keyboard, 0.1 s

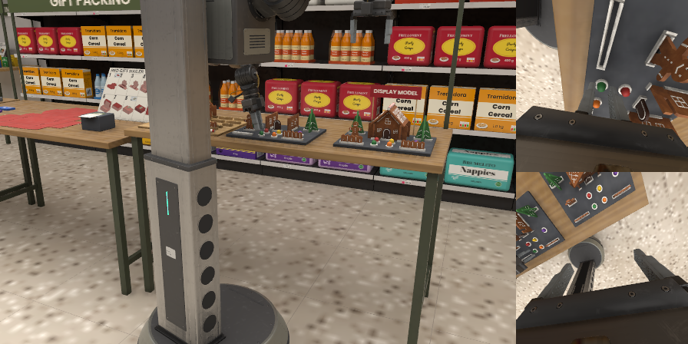R 366 40 1538, 0 100 0, 76 0 -65, 110. L 2 385 1800, 23 97 -10, 42 -1 91, 24. Base. Camera 1285, 0 31 95, 100 0 0

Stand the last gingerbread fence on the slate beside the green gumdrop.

L> a16 r3 w11 j1
